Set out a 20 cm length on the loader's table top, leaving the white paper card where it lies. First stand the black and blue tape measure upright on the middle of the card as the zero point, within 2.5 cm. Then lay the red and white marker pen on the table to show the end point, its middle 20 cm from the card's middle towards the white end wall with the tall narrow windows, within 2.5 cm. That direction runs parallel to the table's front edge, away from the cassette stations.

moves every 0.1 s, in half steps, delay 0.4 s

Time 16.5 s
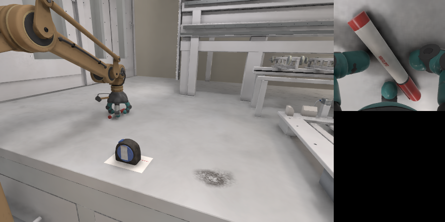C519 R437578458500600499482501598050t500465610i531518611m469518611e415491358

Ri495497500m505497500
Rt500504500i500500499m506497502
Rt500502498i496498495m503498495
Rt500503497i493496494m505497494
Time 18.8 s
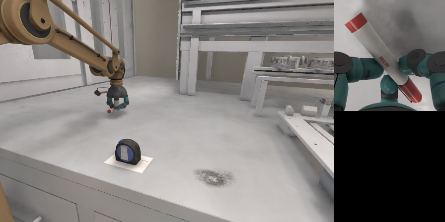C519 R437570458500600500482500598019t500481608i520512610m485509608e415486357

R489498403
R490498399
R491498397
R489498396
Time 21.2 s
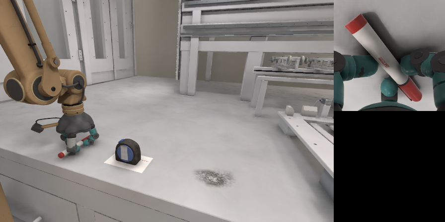C519 R427578374500600500481500598034t500472609i524514609m477513609e413442329

hold
R500480500t500499500
R500456500
R496430499
R492412501
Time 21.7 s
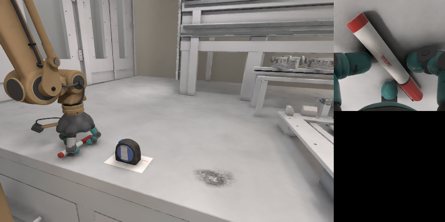C519 R427578374500600500481500598046t500467610i529517610m471517609e413442328

R485410504t500501500
R481418506
R481436509
R485454507
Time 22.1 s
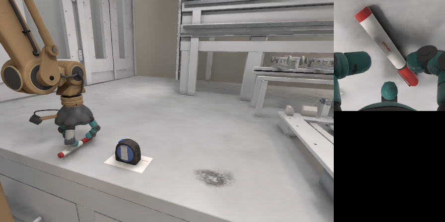C519 R427569374500600500481500598047t500466610i529517610m471517609e411436321

R493476503
R497492500
hold
hold
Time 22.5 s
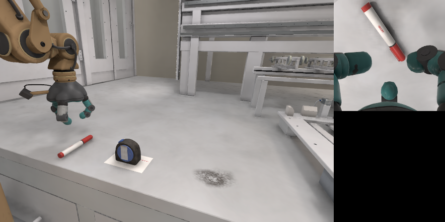C519 R423551375500600500481500598046t500467610i529517610m471517609e405427304

hold
hold
hold
hold
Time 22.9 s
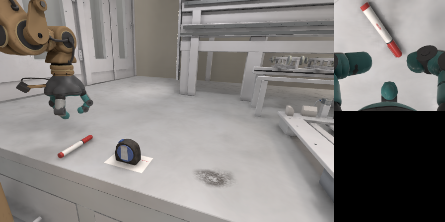C519 R423549375500600500481500598046t500467610i529517610m471517609e404426303

hold
hold
hold
hold
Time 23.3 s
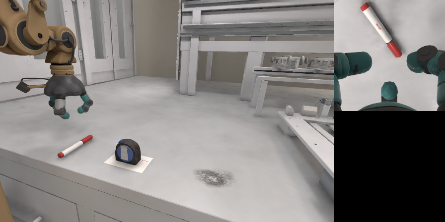C519 R423549375500600500481500598046t500467610i529517610m471517609e404426304

hold
hold
hold
hold
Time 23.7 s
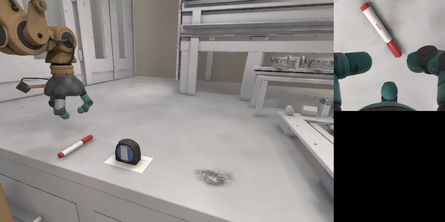C519 R423549375500600500481500598046t500467610i529517610m471517609e404426304

done
